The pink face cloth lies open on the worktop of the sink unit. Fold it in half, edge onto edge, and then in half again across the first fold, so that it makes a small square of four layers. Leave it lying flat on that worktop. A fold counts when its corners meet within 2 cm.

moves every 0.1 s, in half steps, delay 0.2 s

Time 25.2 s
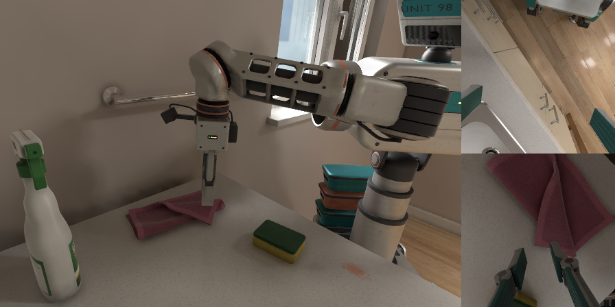C522 R488577383496600504489496599036e573522365 L621556349500600500600500500144e701494373

R514580499504486493500
R513584497504486493500
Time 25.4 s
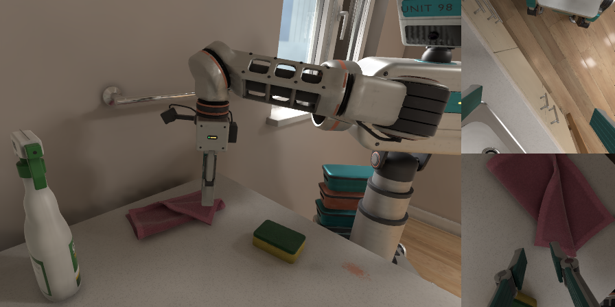C522 R488578383497600504488496599036e572522365 L621556349500600500600500500144e701494373

R510570500
R504548501500496497486
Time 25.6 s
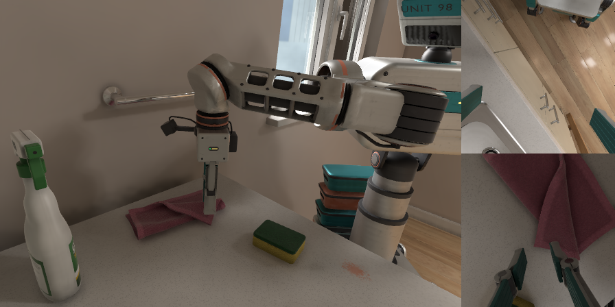C522 R489586383499600505483495598036e573528364 L621556349500600500600500500144e701495373

R501526508
R498512512500500500472
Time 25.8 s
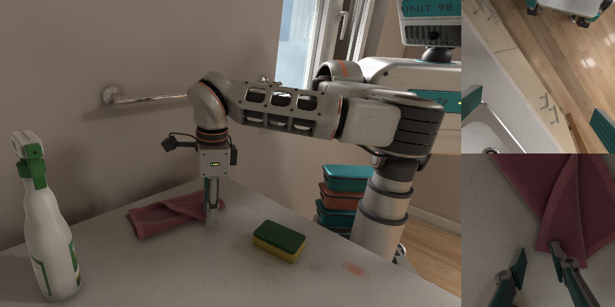C522 R490591382501600506480494598036e573530364 L621556349500600500600500500144e701495373

R496506517
R496506517500500500477
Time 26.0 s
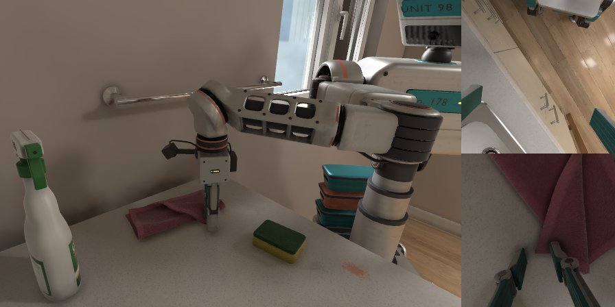C522 R490594383501600506480495598036e572532364 L621556349500600500600500500144e701494373

R496504515
R498504512
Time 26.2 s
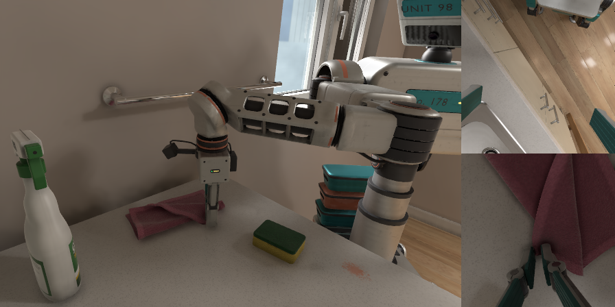C522 R490594384501600506480494598007e572532364 L621556349500600500600500500144e701494373

hold
R499502504498500499500
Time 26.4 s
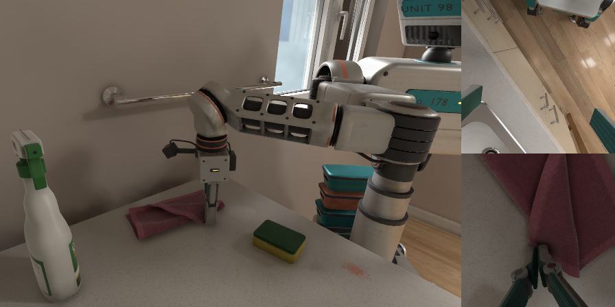C522 R490594385501600506480494598002e572532364 L621556349500600500600500500144e701494373

R498494506494500498500
R497486513486500499500
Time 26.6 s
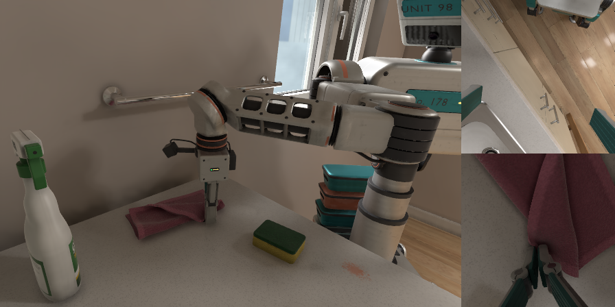C522 R490594386501600506480495598002e571532364 L621556349500600500600500500144e701494373

R494478523476500498500
R493472533467500499500
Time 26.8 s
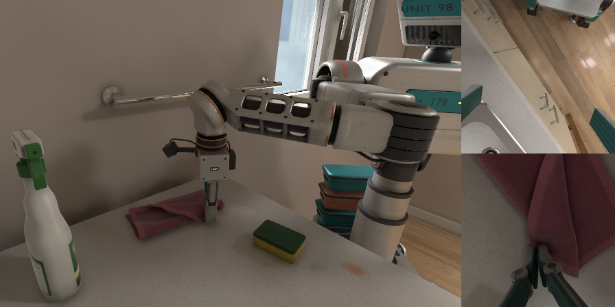C522 R490594386501600505480496598002e571531364 L621556349500600500600500500144e701495373

R491468542464500496500
R492466545466500498500
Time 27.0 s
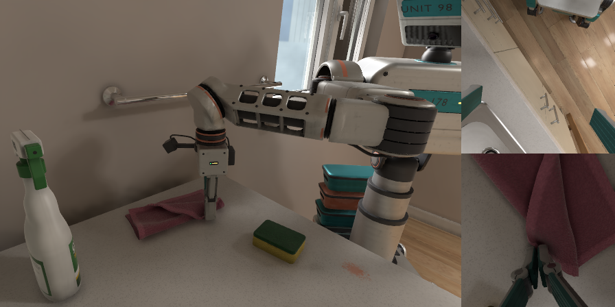C522 R489593388501600499480502598002e569528364 L621556349500600500600500500144e701494373

R489462548479500501500
R492462548491500505500
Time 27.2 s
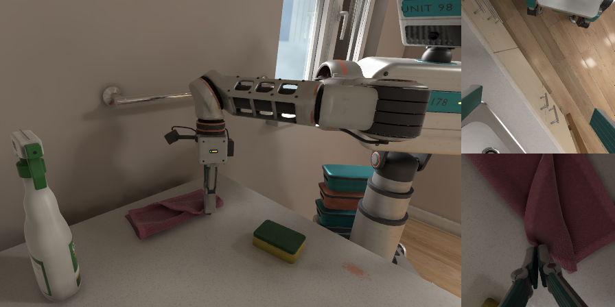C522 R488589393502599485480515597002e561517366 L621556349500600500600500500144e701494373

R493472533
hold
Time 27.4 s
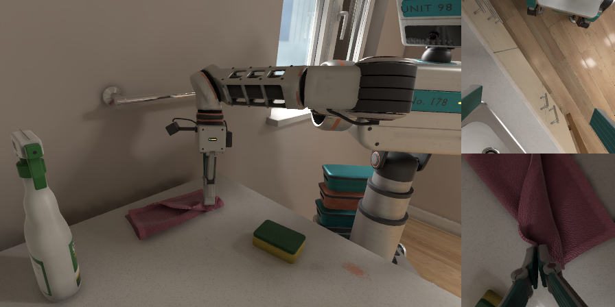C522 R488587396502598479480521596002e558513367 L621556349500600500600500500144e701494373

R499496504
hold
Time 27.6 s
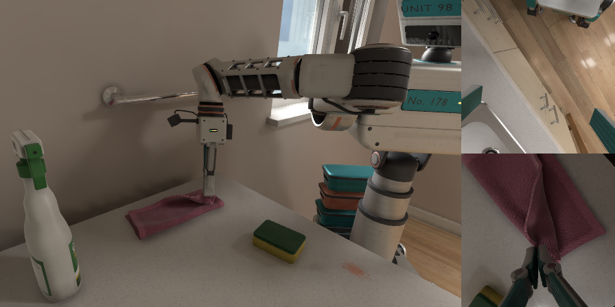C522 R487584399500598478479522595002e557510368 L621556349500600500600500500144e701494373

hold
hold
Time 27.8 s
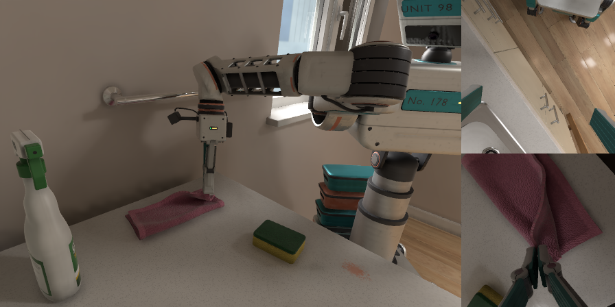C522 R487583400500598478479521596002e557510368 L621556349500600500600500500144e701494373

hold
R494490516507500504500
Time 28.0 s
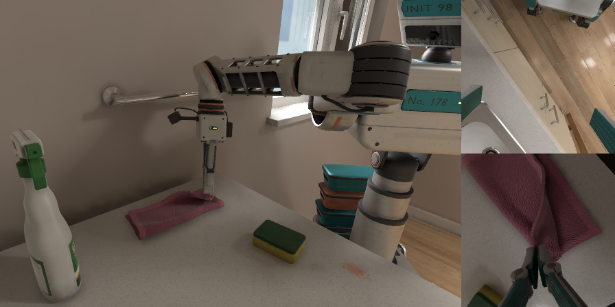C522 R487583400500598478479521596002e557510368 L621556349500600500600500500144e701494373

R489482535515500510500
R484490557524500515500
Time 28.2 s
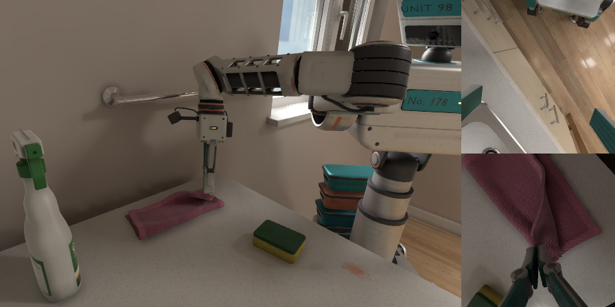C522 R487583400500598479479521596002e557510368 L621556349500600500600500500144e701494373

R482512566529500516500
R483536561530500517500
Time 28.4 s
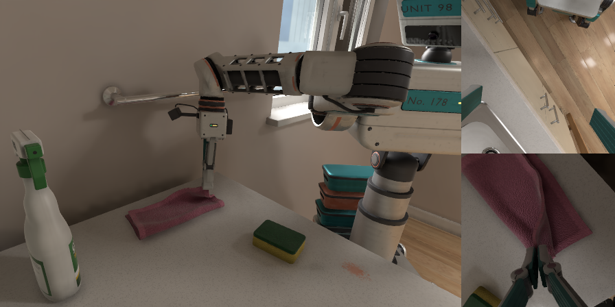C522 R486581404497599484479515596002e558510368 L621556349500600500600500500144e701494373

R485552550530500517500
R492550535524498515500
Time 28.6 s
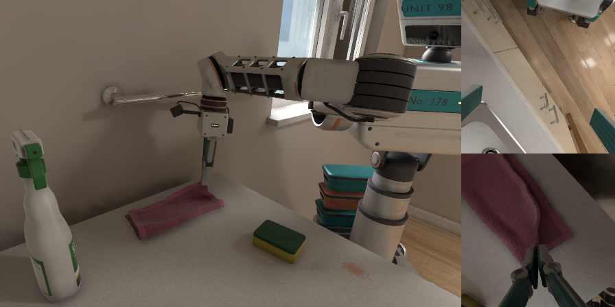C522 R484584411491599494478504598002e559518366 L621556349500600500600500500144e701494373

R496540520518498510514
R498524509
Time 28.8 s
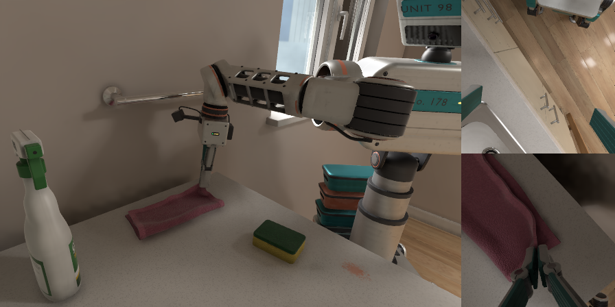C522 R483587414487599501478496598002e560522365 L621556349500600500600500500144e701494373

R499512504
hold
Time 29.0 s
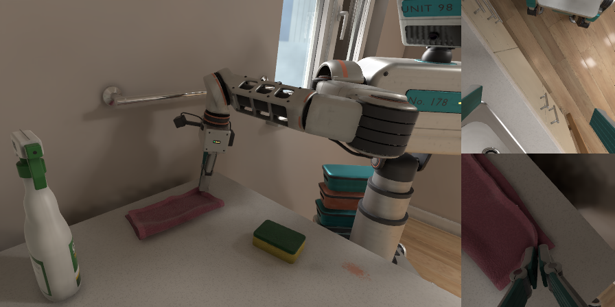C522 R483590415485599506478491597010e562530364 L621556349500600500600500500144e701494373

R500498503500500500520
R499486507
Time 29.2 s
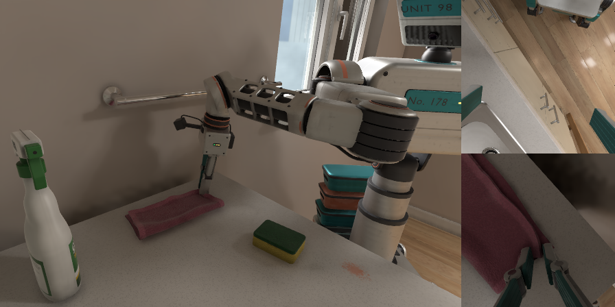C522 R483591415484599506478490597016e563532364 L621556349500600500600500500144e701494373

R498468512
R504446501
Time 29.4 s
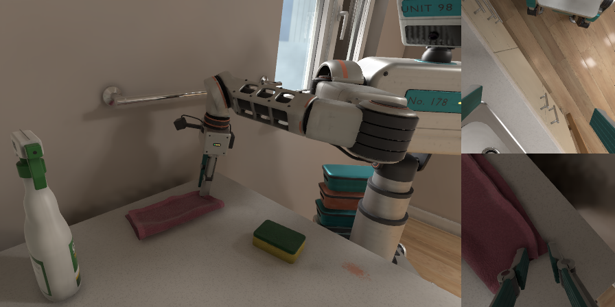C522 R483591416485599507478490597036e563531364 L621556349500600500600500500144e701494373

R511434483
R506444471501492498500
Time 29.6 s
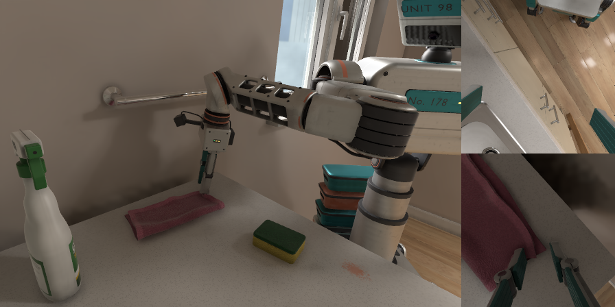C522 R483588417485599506478490597036e562530364 L621556349500600500600500500144e701494373

R494466469503480497500
R480484468502468494500
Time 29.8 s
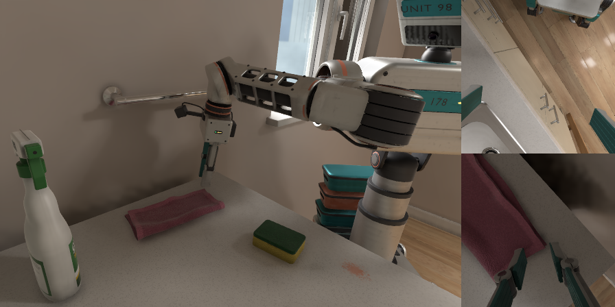C522 R484582415484599506477490597036e563525364 L621556349500600500600500500144e701494373

R472492464502460494500
R472490461502456494500
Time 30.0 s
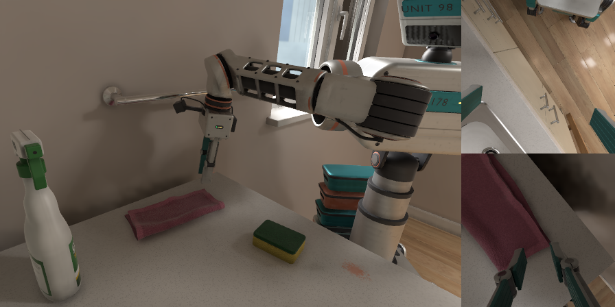C522 R483579412485599506471490595036e565522365 L621556349500600500600500500144e701494373

R472490461502454494500
R471490460502454494500
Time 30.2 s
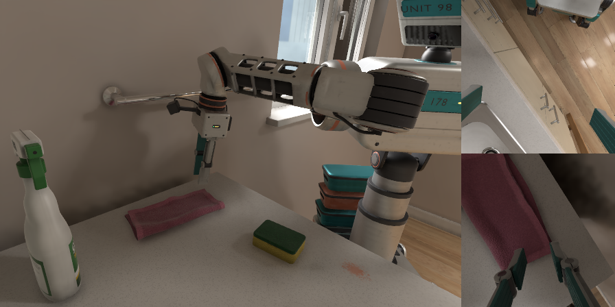C522 R480579408487599505456490589036e563518365 L621556349500600500600500500144e701494373

R469492462504454493500
R471494463504454493500
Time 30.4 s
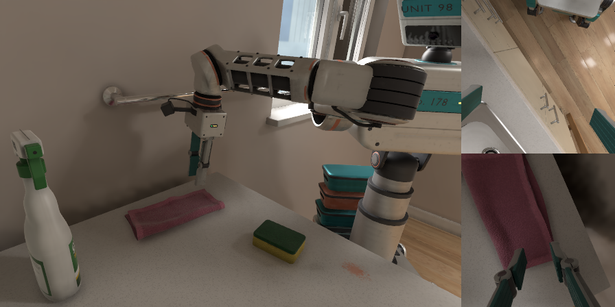C522 R478578406488599504447490584036e562516366 L621556349500600500600500500144e701494373

R472494464502454494500
R472494464502454494500
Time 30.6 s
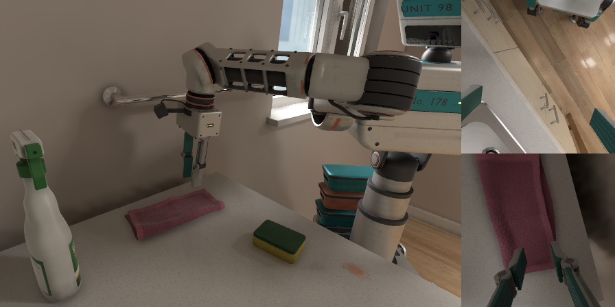C522 R475577403490599504435490576036e560513367 L621556349500600500600500500144e701494373

R472494464502452494500
R471494466502454494500
